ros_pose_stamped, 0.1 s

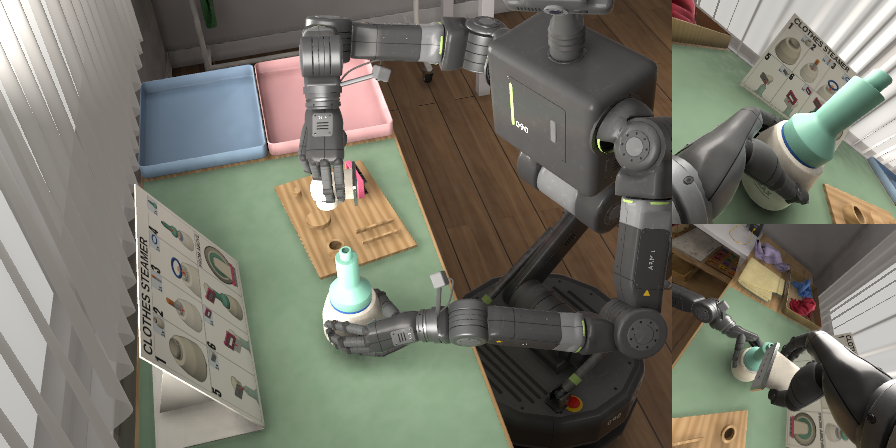R 536 -48 297, -2 -1 -100, 61 79 -1, 48, tips 15 15 124, 24 78 125, 7 78 125, -10 42 56, -22 41 51. L 583 37 60, 17 -95 -26, -99 -17 -1, 96, tips 16 18 120, 22 -100 126, 5 -101 127, -12 -103 122, -28 -98 106. Base. Camera 1043 880 1192, -34 -64 -68, -83 54 -9
right_pose: {position: {x: 0.5361, y: -0.0476, z: 0.2970}, orientation: {x: -0.322, y: -0.947, z: 0.005, w: 0.007}}
right_gripper: {position: 0.0480}
right_thumb: {thumb_x: 0.0153, thumb_y: 0.0146, thumb_z: 0.1243}
right_index: {index_x: 0.0241, index_y: 0.0776, index_z: 0.1252}
right_middle: {middle_x: 0.0067, middle_y: 0.0777, middle_z: 0.1252}
right_ring: {ring_x: -0.0100, ring_y: 0.0422, ring_z: 0.0560}
right_little: {little_x: -0.0217, little_y: 0.0413, little_z: 0.0508}
left_pose: {position: {x: 0.5828, y: 0.0366, z: 0.0604}, orientation: {x: 0.604, y: -0.514, z: 0.470, w: 0.388}}
left_gripper: {position: 0.0960}
left_thumb: {thumb_x: 0.0160, thumb_y: 0.0177, thumb_z: 0.1205}
left_index: {index_x: 0.0219, index_y: -0.0998, index_z: 0.1262}
left_middle: {middle_x: 0.0047, middle_y: -0.1012, middle_z: 0.1266}
left_ring: {ring_x: -0.0117, ring_y: -0.1027, ring_z: 0.1220}
left_little: {little_x: -0.0283, little_y: -0.0977, little_z: 0.1059}
base: {forward: 0.0000, left: 0.0000, turn_left: 0.000}

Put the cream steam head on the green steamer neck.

right_pose: {position: {x: 0.5482, y: -0.0053, z: 0.2983}, orientation: {x: -0.338, y: -0.941, z: 0.006, w: 0.007}}
right_gripper: {position: 0.0335}
right_thumb: {thumb_x: 0.0161, thumb_y: 0.0288, thumb_z: 0.1223}
right_index: {index_x: 0.0227, index_y: 0.0697, index_z: 0.1242}
right_middle: {middle_x: 0.0064, middle_y: 0.0696, middle_z: 0.1234}
right_ring: {ring_x: -0.0105, ring_y: 0.0417, ring_z: 0.0566}
right_little: {little_x: -0.0213, little_y: 0.0413, little_z: 0.0508}
left_pose: {position: {x: 0.5821, y: 0.0351, z: 0.0579}, orientation: {x: 0.607, y: -0.511, z: 0.467, w: 0.391}}
left_gripper: {position: 0.0880}
left_thumb: {thumb_x: 0.0139, thumb_y: 0.0036, thumb_z: 0.1236}
left_index: {index_x: 0.0204, index_y: -0.0856, index_z: 0.1293}
left_middle: {middle_x: 0.0042, middle_y: -0.0918, middle_z: 0.1263}
left_ring: {ring_x: -0.0115, ring_y: -0.0962, ring_z: 0.1232}
left_little: {little_x: -0.0282, little_y: -0.0984, little_z: 0.1056}
base: {forward: 0.0000, left: -0.0002, turn_left: 0.000}
